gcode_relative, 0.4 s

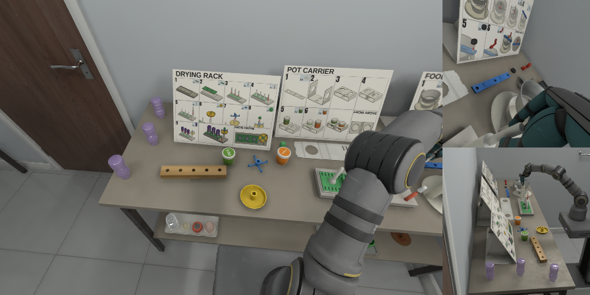R 446 -436 182, 0 1 -100, 21 -98 -1, 6, tips 12 26 104, 13 53 106, 6 37 62. Base. Head 5 50. Camera 16 165 679, 64 6 -77, 9 -100 0

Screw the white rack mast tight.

G91 G1 X-0.3 Y-0.4 Z-0.2 A-0.1 B0.1 C23.9 S6.3
M100 (middle) -0.1 0.0 -1.4
